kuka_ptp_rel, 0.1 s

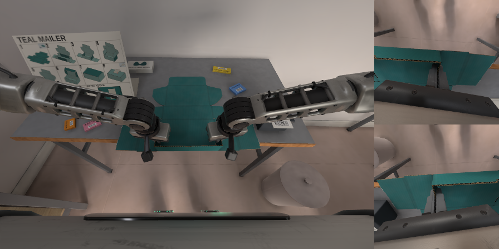R joints 81 38 -111 123 56 -72 -97, 352 -119 66, 20 0 -98, -17 98 -3, 2. L joints 80 36 -110 123 56 -73 -94, 350 110 63, 20 0 -98, 15 99 3, 2. Torso joints 458. Base. Head 0 56. Camera 111 0 519, 56 0 -83, 0 -100 0

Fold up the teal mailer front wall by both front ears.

R: PTP_REL {A1 0.43, A2 -0.58, A3 -0.56, A4 0.09, A5 0.05, A6 0.18, A7 -2.93}
R: GRIP(0.0)
L: PTP_REL {A1 0.38, A2 -0.62, A3 -0.46, A4 0.00, A5 0.10, A6 0.07, A7 -2.53}
L: GRIP(0.0)
